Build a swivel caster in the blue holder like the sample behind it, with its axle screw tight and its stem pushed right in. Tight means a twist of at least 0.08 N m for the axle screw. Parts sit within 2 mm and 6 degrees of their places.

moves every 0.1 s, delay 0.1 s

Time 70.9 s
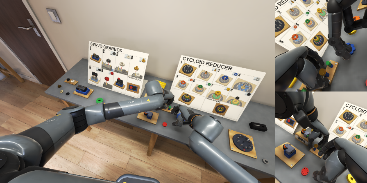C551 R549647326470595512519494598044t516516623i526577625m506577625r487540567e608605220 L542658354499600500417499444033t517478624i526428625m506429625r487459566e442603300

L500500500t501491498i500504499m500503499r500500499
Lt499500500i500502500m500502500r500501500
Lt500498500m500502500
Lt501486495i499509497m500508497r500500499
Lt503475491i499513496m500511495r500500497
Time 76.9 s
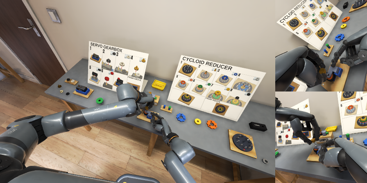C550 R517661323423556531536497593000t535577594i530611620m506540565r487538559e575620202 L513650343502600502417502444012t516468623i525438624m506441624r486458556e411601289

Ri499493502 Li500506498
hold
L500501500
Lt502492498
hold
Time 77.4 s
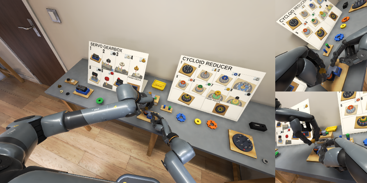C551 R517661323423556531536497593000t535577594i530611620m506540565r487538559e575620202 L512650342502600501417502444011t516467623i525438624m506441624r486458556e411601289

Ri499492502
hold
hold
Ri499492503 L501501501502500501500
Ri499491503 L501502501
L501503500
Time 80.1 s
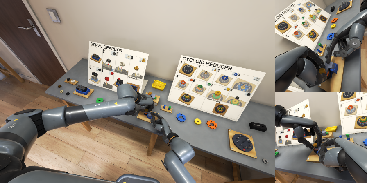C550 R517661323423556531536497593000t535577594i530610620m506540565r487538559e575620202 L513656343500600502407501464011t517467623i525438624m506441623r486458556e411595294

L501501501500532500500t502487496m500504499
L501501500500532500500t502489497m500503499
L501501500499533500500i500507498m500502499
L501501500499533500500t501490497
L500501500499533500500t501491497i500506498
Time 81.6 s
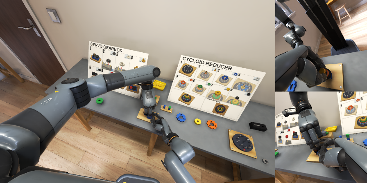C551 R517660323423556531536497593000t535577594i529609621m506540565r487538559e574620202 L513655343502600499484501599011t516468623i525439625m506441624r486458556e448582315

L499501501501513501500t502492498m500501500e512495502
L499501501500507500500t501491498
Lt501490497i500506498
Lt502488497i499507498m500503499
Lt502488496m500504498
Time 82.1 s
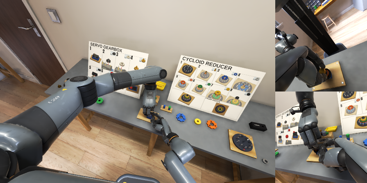C550 R517660323423556531536497593000t535577594i529610621m506540565r487538559e574620202 L513655343502600499505501600012t516468623i525438624m506440624r486458556e454580315

Lt502490497i500506498m500503498
Ri499493502 Lt501497499i500502499m500501499
L500499500500498500500t500501500i500499500m500499500
L499496500501489501500t500501500i500499500m500498501
Ri499494502 L499492500502478501500t500502500i500498500m500498500
L499492499501466501500t500502500i500497500m500497500
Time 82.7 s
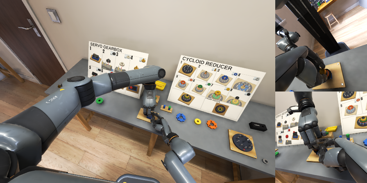C551 R517660323423556531536497593000t535577594i529609621m506540565r487538559e574620202 L513654343501600500494500600015t516470623i525437624m506439624r486458556e451581315

L500494499500456500500t500505500i501494500m500493500r500501502e455504495
L501496499500450499500t500506500i501494500m500492500r500501505e450504491
L502498499500448499500t501505500r500500506e449505486
L502499499500447499500t501503500m500497500r500501505
L502500500500449499500r500501505
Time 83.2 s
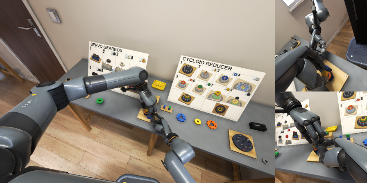C550 R517661323423556531536497593000t535577594i530610621m506540565r487538559e575620202 L513652342499600501421498561029t516476623i526430624m506431624r487458561e429583312

L502500501500453499500r500501504
L502500502500456499500
L501500503500456499500i500499500r500500502
L500500503500454499500
L499500502501452499500
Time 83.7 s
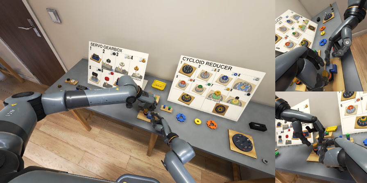C550 R517661323423556531536497593000t535577594i530610620m506540565r487538559e575620202 L513652343498600499402498480030t517477623i526430624m506430624r487459566e412586302

L498501502501449499500
L499502501501447500500
L501502500501447500500
L502502499501447501500
L501502500501451501500
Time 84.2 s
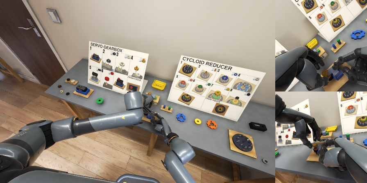C550 R517661323423556531536497593000t535577594i530610620m506540565r487538559e575620202 L513652343500600498458499409030t517477623i526429624m506430624r487459567e417606287

L501503500501460501500
L501505501501471501500e530512496
L501504501501483501500
Ri499493503 L500502501500494501500
hold
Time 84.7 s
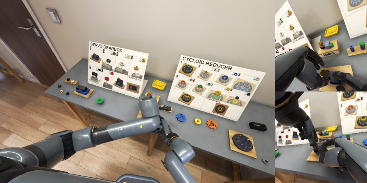C550 R517660323423556531536497593000t535577594i530610621m506540565r487538559e575620202 L513653342501600499512499401030t517477623i526429624m506430624r487459567e433616282

hold
Ri500494502 L500503501t500498500i500502500m500502500
Ri500495502 L500506500t500496500i499507500m500507500
L499506500i499509500m500504500
Lt500497500i500504500m500504500
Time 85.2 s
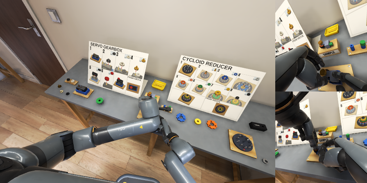C550 R517660323423556531536497593000t535577594i529610621m506540565r487538559e575620202 L513654342500600499512499401027t517475623i526431624m506432624r487459567e433616282

Ri499494502 L500501501t500497500i500504500m500504500
L501500501500501500500t500497500
L501500501500508500500t500497500
Ri500494501 L500501501500517500500t500496500
L499500501500527500500t501489497i500506498m500505498r500500499
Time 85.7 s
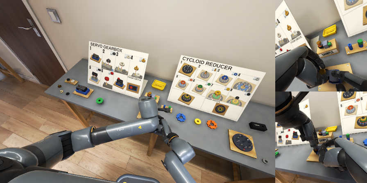C550 R517660323423556531536497593000t535577594i529610621m506540565r487538559e574620202 L513655342500600499504499400015t517470623i525438625m506439624r487459567e432616282

Ri500496501 L499500501500534500500t502478492i499511496m500510496r500500497e468482509
Ri500495501 L499499501500539500500t503472488i499515494m500513494
L499499502500541500500t502477491i499513496m500510496r500500497
Ri500494502 L499499502500542500500t502478492r500500497
Ri499493502 L500499502500542499500t501481493i499511496m500509496r500500497
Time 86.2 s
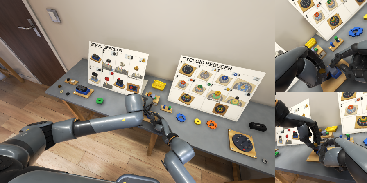C550 R517661323423556531536497593000t535577594i530611620m506540565r487538559e575620202 L513655342498600500441499419010t518467623i525440624m506441623r487459563e417606287

L500499502499539499500t501484495i499509497m500507497r500500497
Ri499493503 L500499502499537500500t500488496i499507498m500505498r500500497e492461529
Ri500494503 L501499502500536500500t500491498i500505499m500503499
L501499501500534499500t500493498i500504499m500502499r500499497
Ri499493503 L501499501499533499500t500495499i500503499m500501500
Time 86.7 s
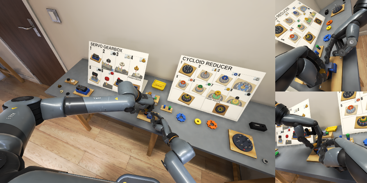C550 R517661323423556531536497593000t535577594i530611620m506540565r487538559e575620202 L513655342498600501405499470011t517468623i525440624m506441624r487459559e411588300

L501500501499532500500t500496499
L501500500499530500500m500501500r500499500
L501499500500530500500t499496499i500502500
Ri500494502 L500499500500532500500i500502499
L500499501499535500500t499495498r500500501
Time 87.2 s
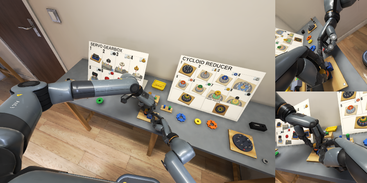C550 R517660323423556531536497593000t535577594i530610621m506540565r487538559e575620202 L513655342500600502405499532013t517469623i525440625m506440624r487458557e418580309

L500500501499538501500t500494499i500503499m500503499
Ri500494501 L500500500500541501500t500493499i500504500m500504499
L500500500500542501500t500490498i500505499m500505498
L500500500499542501500m500505498r500500499
L500501500499541501500t500493498i500503499m500504498
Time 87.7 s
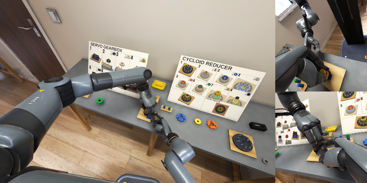C551 R517661323423556531536497593000t535577594i530610620m506540565r487538559e575620202 L513655342500600502450499586012t517469624i525441625m506440625r487458558e435580314

Ri499493502 L500501500500538501500t500495499i500502500m500503499e538493505
L500501500500531501500t500496499i500501500m500502499r500500501
Ri499492503 L500501500500523501500t500497499m500501500r500501502
Ri499493503 L500501500500513500500t500497499r500501503
Li500500499r500501503
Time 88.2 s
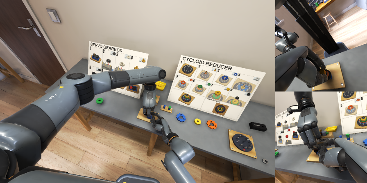C550 R517661323423556531536497593000t535577594i530610620m506540565r487538559e575620202 L513655342501600501503499600013t517470624i525441625m506440625r487458559e451578316

Lt500498500r500501503
Lr500500503
Lt500498500m500501500r500500502
Lt500499500m500500499r500500499
L500499501500498501500t500500499i500499500m500499500r500500498
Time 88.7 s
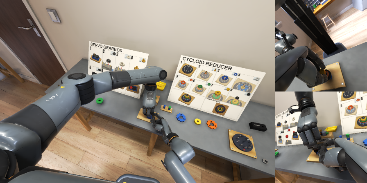C550 R517661323423556531536497593000t535577594i530610621m506540565r487538559e575620202 L513655342501600501505499600014t517471624i525440624m506440625r487459563e452578316

L501497501499489501500t500501499m500498500
L501494500500478500500t500502499i500497500m500498500
L500494500500465499500t500503500i500497500m500497500e464500500
L499494500500455499500t500505500i501493500m500493500r500500501
L500497500500449500500t500505500i501492500m500491500r500500503
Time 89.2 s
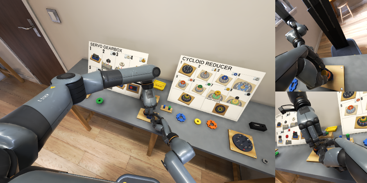C550 R517661323423556531536497593000t535577594i530610621m506540565r487538559e575620202 L513653342500600501467499594020t517474623i525437624m506437624r487459561e444578316

L501499499500446500500t500503500r500501504
L502500499500447499500i500496501r500501504e451499485
L502499500500450499500m500499500r500500503
L501500501500454499500
L501501501500457499500
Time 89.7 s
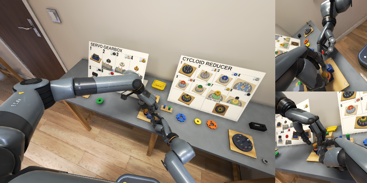C550 R517661323423556531536497593000t535577594i530610621m506540565r487538559e575620202 L514652342498600501407498536032t517478623i526429625m506429624r487460566e420578310

L499500503500457499500
L498500504501456499500
L498501503501454499500
L498501502501450499500
L498501501501447500500
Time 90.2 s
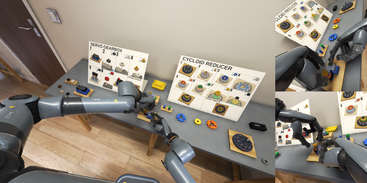C550 R517661323423556531536497593000t535577594i530610621m506540565r487538559e575620202 L513652343499600499414498449032t517478623i526429625m506429624r487460567e410586300

L500502500501446500500
L501502500501448501500
L501503500501450501500
L501504500501458501500
L501505501501470501500
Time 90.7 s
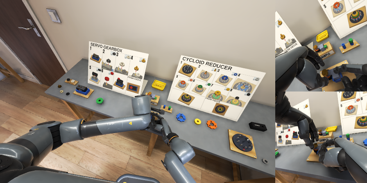C550 R517661323423556531536497593000t535577594i530610621m506540565r487538559e575620202 L513653342501600498491498400032t517478623i526429625m506429624r487460567e422608288

L500503502501484502500e517506500
L500502501501494501500
hold
hold
Ri500494502
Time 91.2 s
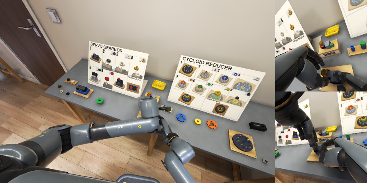C550 R517661323423556531536497593000t535577594i530610621m506540565r487538559e575620202 L513654342500600500512500401032t517478623i526429625m506429624r487460567e430612287

Le508510488
Le515519474
Le519521467
Le522519467
Le524517467
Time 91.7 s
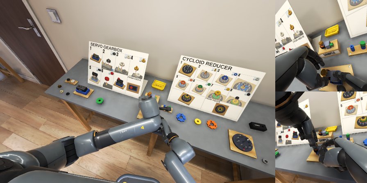C550 R517661323423556531536497593000t535577594i530610621m506540565r487538559e575620202 L513654342500600499512499401032t517478623i526429625m506429624r487460567e435619278

Le520512474
hold
hold
L501504501t500499500i500502500m500501500
L501506501t500495500i499506500m500505500e497498505
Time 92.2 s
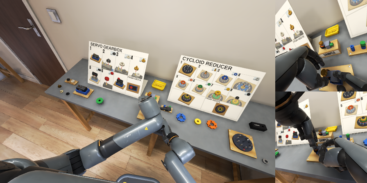C550 R517660323423556531536497593000t535577594i530610621m506540565r487538559e575620202 L513654342500600500512500401032t517477623i526429625m506429624r487460567e443623267

L501505501499500500500
Lt500496500i499506500m500505500
Lt500496500i500505499m500505500
L500500501500501500500m500505500
L500500501500508500500t500496500i500502500
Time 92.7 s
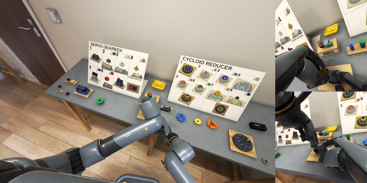C550 R517661323423556531536497593000t535577594i530610621m506540565r487538559e575620202 L513655342500600499512499401018t517472623i525437625m506436625r487460567e442623269

L500500501500517500500t500498500i500501500m500501500
L499500501500527500500t501486496i499507498m500506497r500500498
L499500501500535500500t503476491i499512496m500511495r500500497
L499499501500540500500i499511496m500510495e462485516
L499499502500542500500t502479492m500509496r500500497
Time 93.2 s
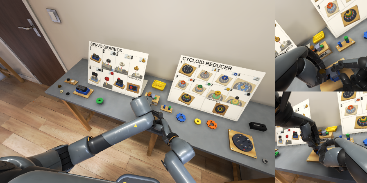C550 R517661323423556531536497593000t535577594i530610621m506540565r487538559e575620202 L513655342499600499468499405011t517468623i525440624m506440623r487459564e432621271

L499499502500543499500t501482494i499510497m500508497r500500497
L499499502500543499500t501484495i499509498m500507498
L500499502499542500500t500486496i499507498m500506498r500500497
L500499502499542500500t500489497i500506498m500504498
Ri500493502 L500499502499541499500t500492498i500504499m500503499r500499497
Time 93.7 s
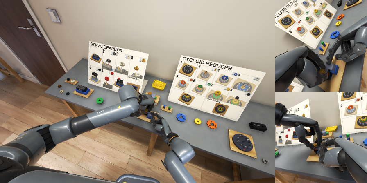C550 R517660323423556531536497593000t535577594i530610621m506540565r487538559e575620202 L513655342498600500410498456011t517468623i525440625m506441624r487459560e416608284

L500499501499540499500t500494498i500503499m500501499
L500499501500538500500t500496499i500502499m500501500
L500500501500538500500t499497499i500501499m500501500r500499500
L501500501499539500500i500502499r500500501
L500500501499541500500t500494498i500503499m500502499
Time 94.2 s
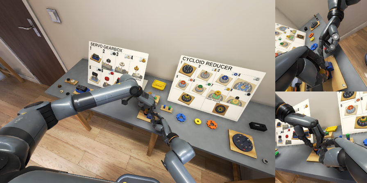C550 R517660323423556531536497593000t535577594i530610620m506540565r487538559e575620202 L513655342499600502403498526013t517469623i525439624m506440624r487458558e418595299

L500500501499542500500t500491498i500505499m500503499
L499500501499543500500t500490497m500504498r500499499
Ri499493503 L499500501499543500500t500488497i500506498m500505498r500499498
L500501500499543501500t501490497
L500501500500541501500e540484513
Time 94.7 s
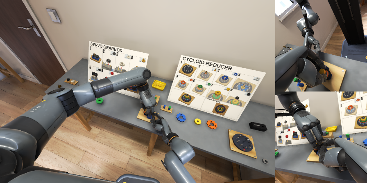C550 R517660323423556531536497593000t535577594i530610620m506540565r487538559e575620202 L513655343501600501443499582012t517468623i525440624m506440624r487458558e435589310

L500501500500539501500t501491498i500504499m500504498
L500501500500532501500
L500501500500523501500
Ri500494502 L500501500500512500500
Lt500491498i500503499m500502499
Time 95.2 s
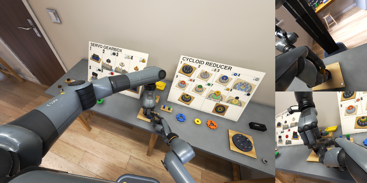C550 R517661323423556531536497593000t535577594i529610621m506540565r487538559e574620202 L513655343501600501504499600012t517469623i525441624m506440624r486458557e452584314

Lt500492498
Lt500493498
Lt500495499i500502500m500502500
Ri500495501 Lt500498500i500501500m500501500
L500500500499499501500t500501500i500499500m500499500
Ri500494501 L500497501499490500500t500501500m500498500
L500495501500479500500t500501500i500497500m500497500
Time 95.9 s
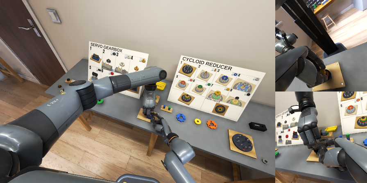C550 R517661323423556531536497593000t535577594i530610620m506540565r487538559e575620202 L513655342500600501504499600014t516471624i525440624m506440624r486458557e453584314

L500494501500467500500t500502500i500497500m500497500
Ri500494502 L500494500500457500500t500505500i501493500m500494500r500501501e458507495
L500496500500452500500t500506500i501492500m500493500r500501505e451508490
Ri500494503 L501498500500449500500m500494500r500502506e451510484
L502499500500448499500r500502506
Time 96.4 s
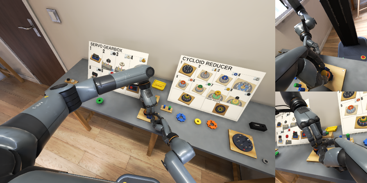C550 R517660323423556531536497593000t535577594i530610620m506540565r487538559e575620202 L513652342499600501452499588023t516474624i525435624m506434624r487458557e435587311

Ri500493503 L502499500500449499500r500501505
L501500501501450499500i500499500
L501501502501452499500
L500501502500452499500r500500501
L499500503500452499500
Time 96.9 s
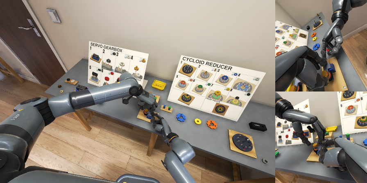C550 R517661323423556531536497593000t535577594i530610621m506540565r487538559e575620202 L513652342498600500400498504031t516477624i526429624m506430624r487460566e415592300

L498501502501451500500e500535465
L498501501501449500500
L499501500501448500500
L500502501502448501500
L501502500501449501500
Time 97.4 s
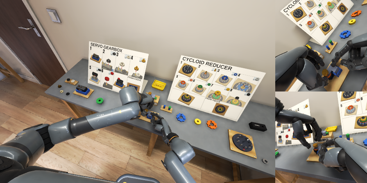C550 R517661323423556531536497593000t535577594i530610621m506540565r487538559e575620202 L512652343499600498429498430031t516478624i526429624m506430624r487460566e417609283

L501502500501453501500e541522485
Ri500493502 L501504501501461501500
L501505502501471501500
L500504501500484501500
hold
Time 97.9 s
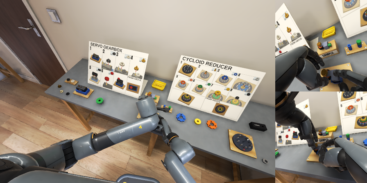C550 R517661323423556531536497593000t535577594i530610621m506540565r487538559e575620202 L513653342501600499503499400031t516478624i526429624m506430624r487460566e436620275

hold
hold
Ri500494502 L501503501t500496499i500502500m500502500
L502506502t500494499i499507500m500504500
Lt500494500i499509500
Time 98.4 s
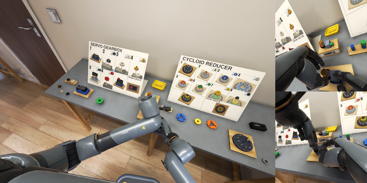C550 R517661323423556531536497593000t535577594i530610621m506540565r487538559e575620202 L513654342500600499512499401030t516477624i526430624m506430624r487460566e438620274

L500502501i500504500m500504500
Lt500497500i500504500m500504500
L500501500500501501500t500496500m500504500
L500500500500509501500t501497499i500501500m500501500
L500499501500518500500t502487496i500505498m500504498r500499498
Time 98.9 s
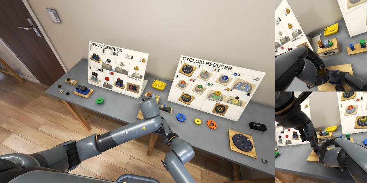C550 R517661323423556531536497593000t535577594i530610621m506540565r487538559e575620202 L513655342500600499512499401017t516471624i525438625m506437624r487460566e438620274

L499499500500528499500t503478492i499510496m500508496r500500497e470490508
L499499500500536500500t503474489i499512495m500510495
L499499502500541500500t503474489i499513495m500510496r500500497
L499498503500543499500t502473489i499515495m500511496r500500497
L499498503500545499500
